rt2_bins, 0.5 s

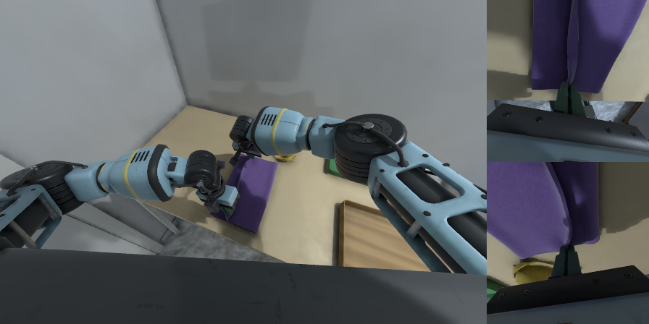R 623 -9 38, 33 -15 -93, 32 95 -4, 3. L 374 64 49, -9 -24 -97, -31 -92 26, 4. Base. Head 3 52. Camera 172 4 562, 62 3 -78, 5 -100 0

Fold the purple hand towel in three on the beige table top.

0 133 142 129 121 128 128 249 131 137 124 128 128 128 255 128 128 128 128 128
